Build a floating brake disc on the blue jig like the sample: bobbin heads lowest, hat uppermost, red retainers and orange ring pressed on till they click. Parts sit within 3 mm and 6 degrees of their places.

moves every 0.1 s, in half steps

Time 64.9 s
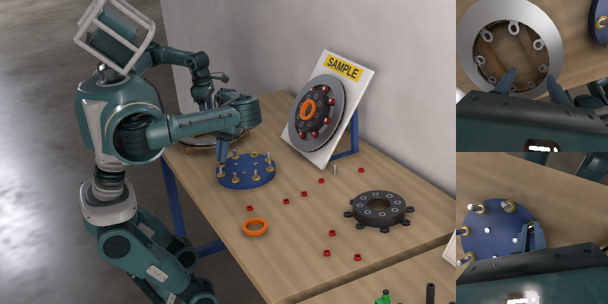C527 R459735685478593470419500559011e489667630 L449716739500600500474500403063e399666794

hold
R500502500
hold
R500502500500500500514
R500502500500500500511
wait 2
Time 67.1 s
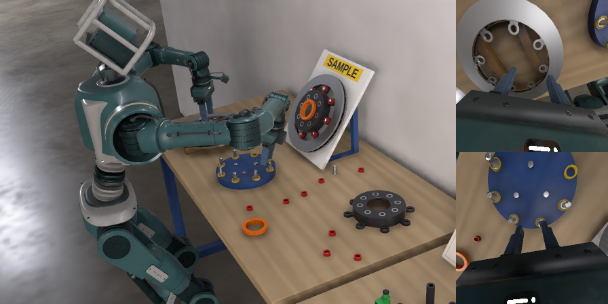C527 R500728664476596514548500588036e487662588 L449716739500600500474500403063e399666794

R584506470496570496500
R591504474496570496500
R601504481496568496500
R606504488496564496500
R609504499497556497500
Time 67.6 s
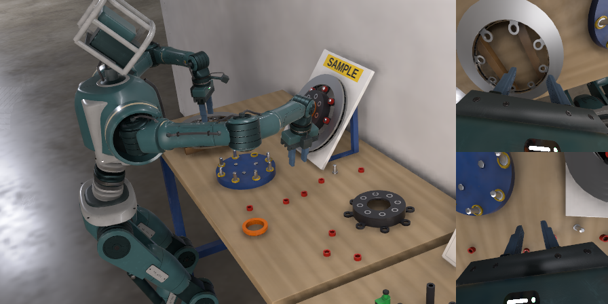C527 R526730659490597520590500543036e487663587 L449716739500600500474500403063e399666794

R609504508497548497500
R605504518499538499500
R598502525499530499500
R578502525499520499500
R553502520499512499500
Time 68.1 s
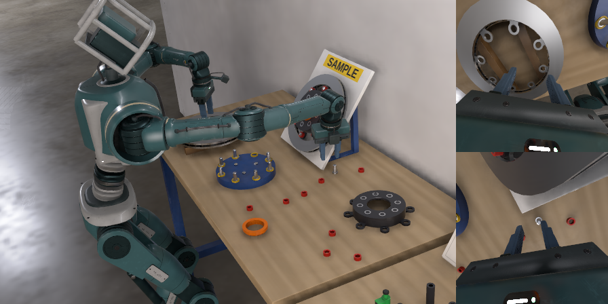C527 R551731663496598521599501515036e491667608 L449716740500600500474500403063e399666794

R527502512
hold
hold
hold
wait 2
R499500501
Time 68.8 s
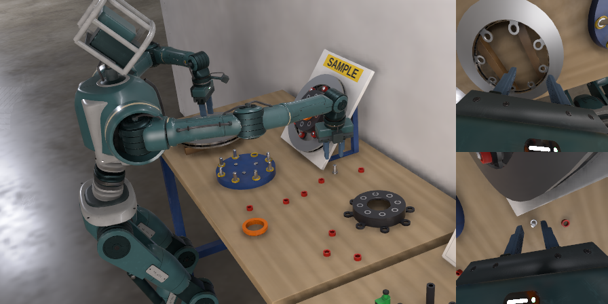C527 R553731664497598520599500514036e491668614 L449716739500600500474500403063e399666794

hold
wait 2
R499512496500500500494
R498526493
R500538492
R501542496
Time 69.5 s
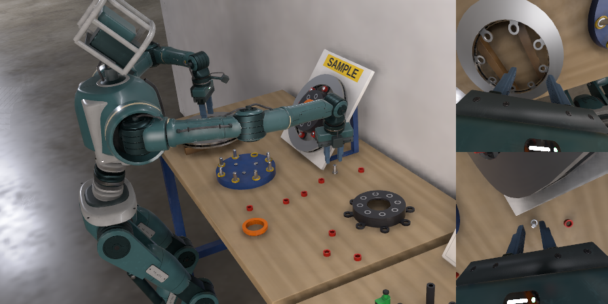C527 R552736663497598520599500514030e491670613 L449716739500600500474500403063e399666794

R501538499
R500530500499500499478
R500516500
R500508500500500500500
R500502500
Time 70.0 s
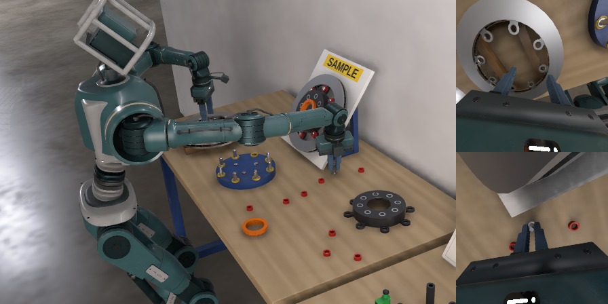C527 R552742663497598520599500514011e491673614 L449716739500600500474500403063e399666794

hold
R500502500500500500496
hold
R500498500
R500482500
R494460500
R476438502e503452459
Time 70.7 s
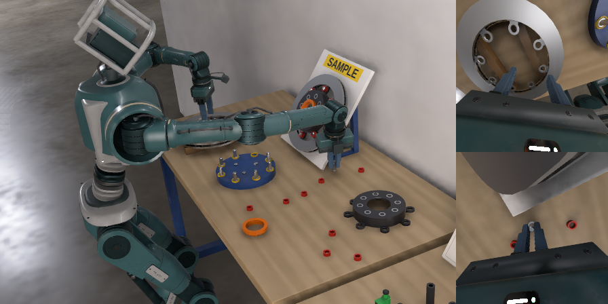C527 R552738663497598520599500514011e491671612 L449716739500600500474500403063e399666794

R452432504500498500500
R425448506500496500500
R405474512500494503500
R400486526500494503500
R402490539500492503500
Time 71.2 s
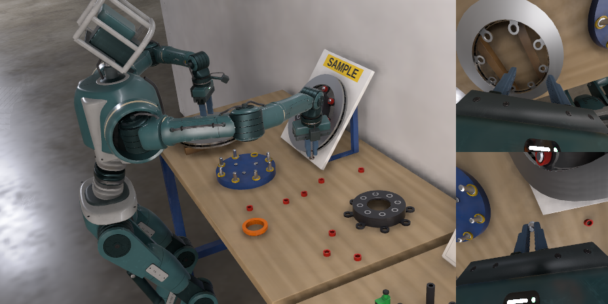C527 R533727666497598520598500518011e489660596 L449716739500600500474500403063e399665794

R406490548500488500500
R409490557500486500500
R413490561501486501500
R416492564500486503500
R416492567500486500500
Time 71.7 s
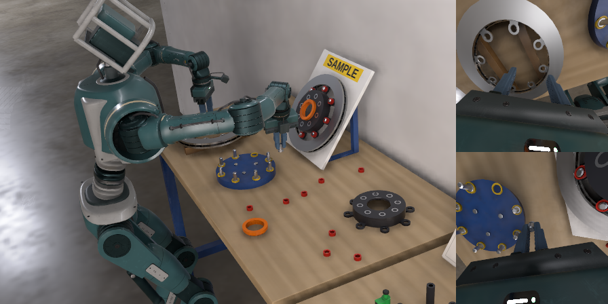C527 R509724681494598520596500529011e489657599 L449716739500600500474500403063e399665794

R419492567500486500500e502482549
R422496567500486500500
R426504562500486500500
R444514546501490501500
R467522526
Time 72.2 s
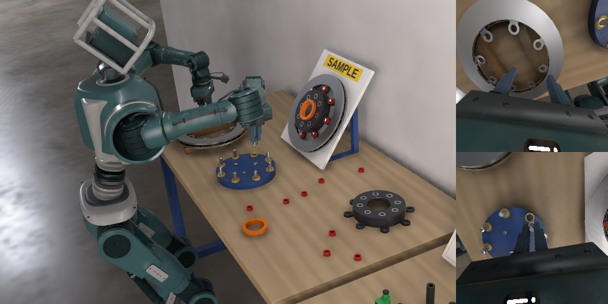C527 R489724697492598519592500540011e490655612 L449716740500600500474500403063e399665794

R487516510
R496506504500498500500
hold
R500500500500500500500
R501502499
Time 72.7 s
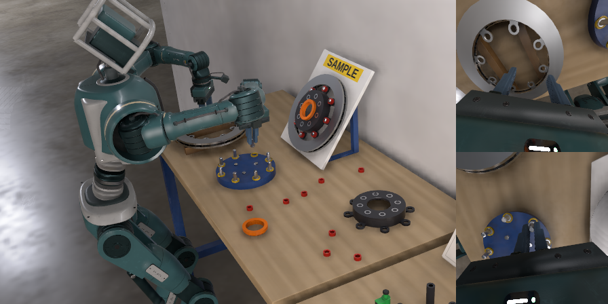C527 R488727698491598519591500541011e490656614 L449716739500600500474500403063e399665794

R503514497
R503526497
R503534497
R501534499
R500528500
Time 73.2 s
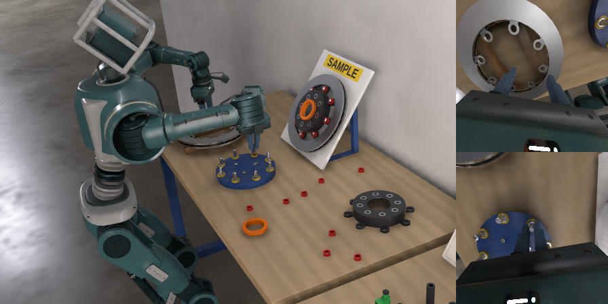C527 R488733698491598519591500541011e490659614 L449716739500600500474500403063e399665794

R500520500
hold
hold
hold
R500504500500502500515
R500504500500502500511
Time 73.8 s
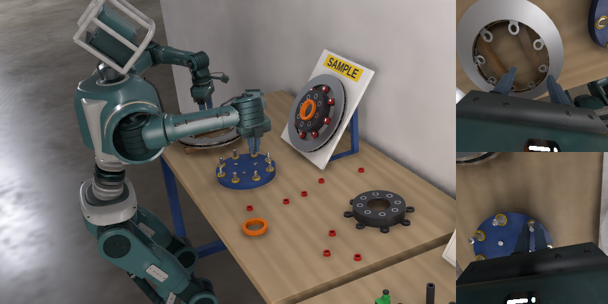C527 R488735698491598520591500541014e491660614 L449716739500600500474500403063e399665794

hold
hold
R500488500500498500500 L497502511500496500500
R499470501 L495506531500490500500
R485458510497484500540 L491512558500482500500
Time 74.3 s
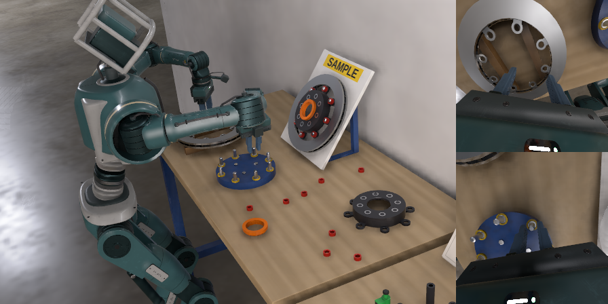C527 R488733698491598520591500541022e490659614 L449716742500600500478500403063e396666795

R464458526494460497500 L487518582500474500500
R447470538491442495500 L484524601500470500500
R441482544493434493500 L482524608500468500500
R441494544493432493500 L484524606500468500500
R441498544494432492500 L484522604500468500500
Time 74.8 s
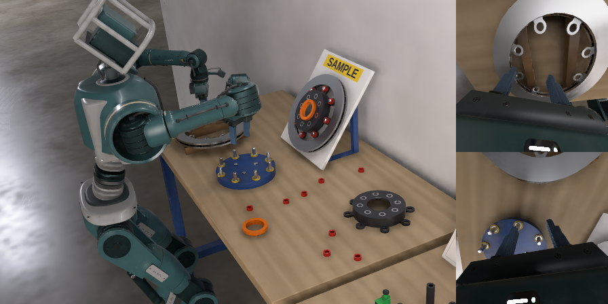C527 R475726707489599509561500579062e488656628 L445722767500600499504499400063e377668797

R441500546496432490500 L486520592501472501500
R441500546496432490500 L490514568501478501500
R443500545497432489500 L495508540500486500500
R444500546498432490500 L497504517
R450500541500440492500
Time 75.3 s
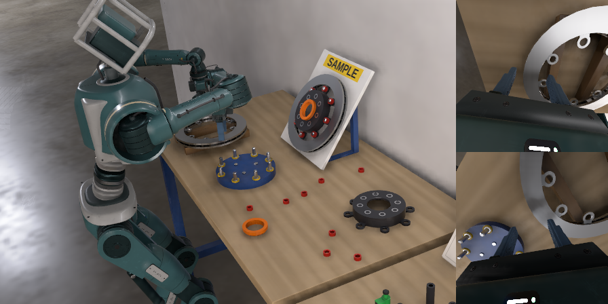C527 R460726719496600500502500600062e481656647 L443725783499600499521499402063e370668797

R462500533501454493500 L499500499
R478500520501472496500
R490500507500488497500
hold
R500500500
